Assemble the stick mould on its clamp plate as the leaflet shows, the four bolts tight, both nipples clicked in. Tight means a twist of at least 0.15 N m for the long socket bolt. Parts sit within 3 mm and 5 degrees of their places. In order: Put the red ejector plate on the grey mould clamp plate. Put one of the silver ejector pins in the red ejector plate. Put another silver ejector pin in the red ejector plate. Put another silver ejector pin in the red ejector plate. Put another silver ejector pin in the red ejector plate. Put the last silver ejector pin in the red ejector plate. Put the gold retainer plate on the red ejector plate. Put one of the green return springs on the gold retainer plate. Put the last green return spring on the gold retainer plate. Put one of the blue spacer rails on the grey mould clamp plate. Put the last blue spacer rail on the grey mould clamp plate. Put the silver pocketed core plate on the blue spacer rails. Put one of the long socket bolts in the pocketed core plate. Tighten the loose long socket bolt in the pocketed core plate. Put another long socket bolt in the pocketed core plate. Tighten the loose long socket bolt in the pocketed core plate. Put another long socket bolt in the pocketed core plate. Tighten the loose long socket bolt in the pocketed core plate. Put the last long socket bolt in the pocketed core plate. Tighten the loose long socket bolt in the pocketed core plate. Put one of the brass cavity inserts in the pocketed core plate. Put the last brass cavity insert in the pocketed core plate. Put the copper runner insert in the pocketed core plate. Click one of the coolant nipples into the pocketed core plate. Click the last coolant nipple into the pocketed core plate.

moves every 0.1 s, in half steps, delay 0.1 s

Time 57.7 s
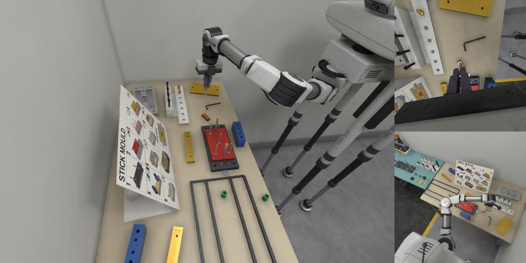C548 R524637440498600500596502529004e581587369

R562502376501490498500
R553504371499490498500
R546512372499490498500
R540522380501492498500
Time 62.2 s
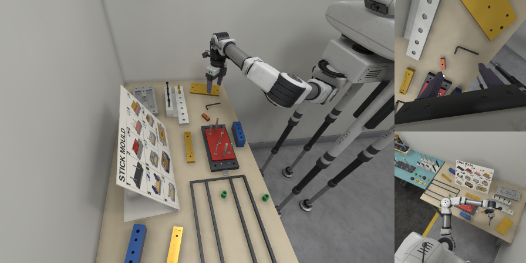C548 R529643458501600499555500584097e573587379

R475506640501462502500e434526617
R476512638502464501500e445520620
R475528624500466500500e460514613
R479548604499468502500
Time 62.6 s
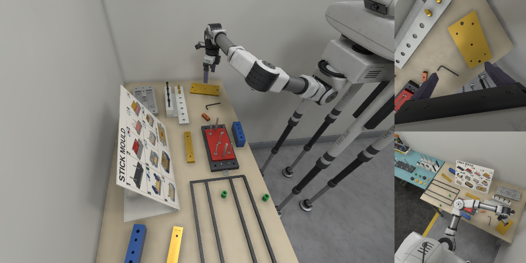C548 R525646486501600499532500595110e561591403

R483572566499472502500
R489586532501474502500
R494584507502478501500
R498570499502484501500
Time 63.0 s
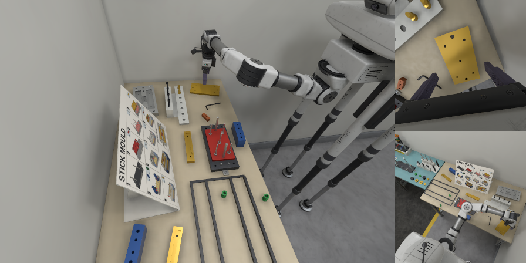C548 R523661495500600499514501599110e558598412

R499548498
R501530498
R500514500
R502508501
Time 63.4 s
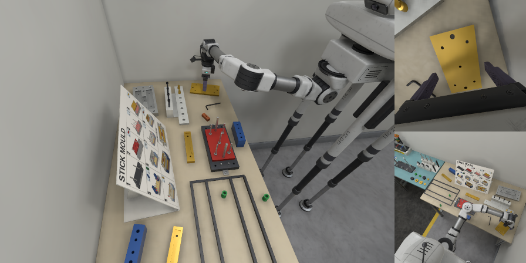C548 R523668495500600500511500599110e557601412

hold
R500500500
hold
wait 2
R501516498500498500500
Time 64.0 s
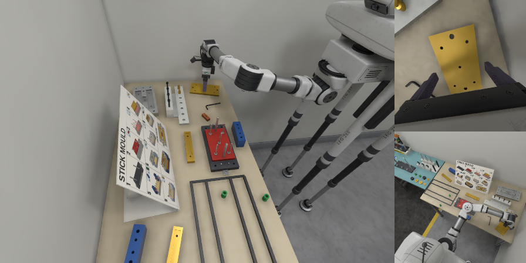C548 R523669495500600500511500599110e557601412

R501532498
R501540496
R501532498500500500460
R500520500500500500460
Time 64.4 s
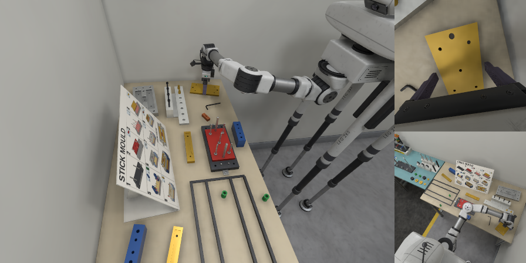C548 R523675494500600500510500599110e556604411

R500508500500500500460
R500502500500500500460
R501500498500500500490
R501502498500500500490
R500502500500500500490
hold
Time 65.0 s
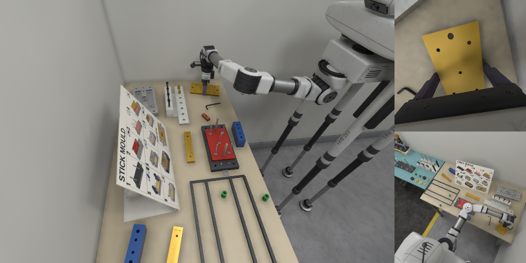C548 R523676494500600500510500599100e556605412

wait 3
R500480500
R500456500
R498430499
R500424500
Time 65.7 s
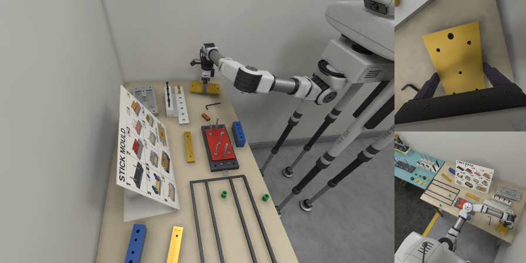C548 R523669494500600500510500599100e557601411

R498446499
R500476500
hold
hold
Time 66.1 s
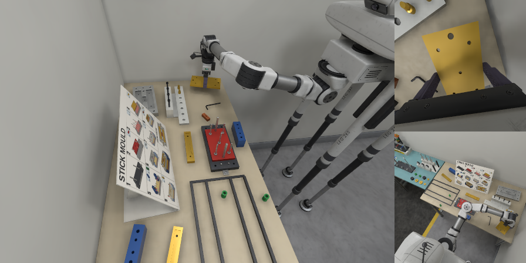C548 R523663494500600500510500599100e558598411

R500482500500504500500
R502462499500510500500
R504436486499518502500
R506420469500526500500
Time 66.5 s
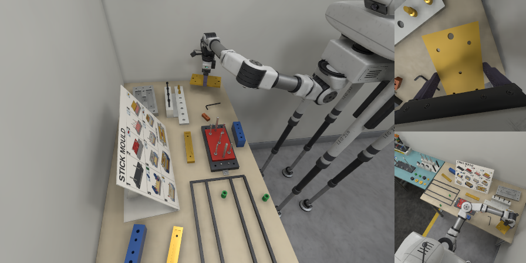C548 R523657493500600499517501599100e559595410

R510422432500534500500
R513438398500538500500
R515458374500540500500
R514470367500542500500
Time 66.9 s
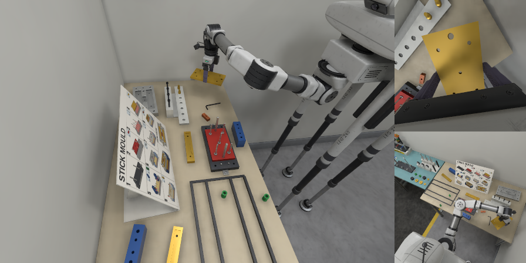C548 R525644476499600500541501591100e564590394

R517480366500542500500
R518484362499542498500e558512391
R520486361499542498500e563520395
R520486363501542498500
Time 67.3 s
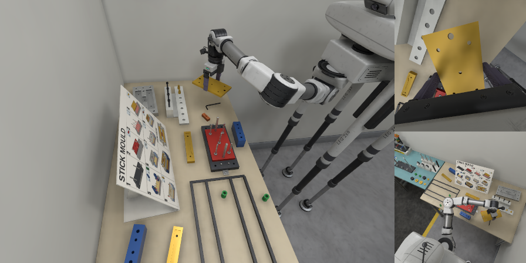C548 R528641449500600500566501575100e576592372

R518486362500542500500
R518486362498542499500
R514486361498542499500
R512484360500540500500e586504434
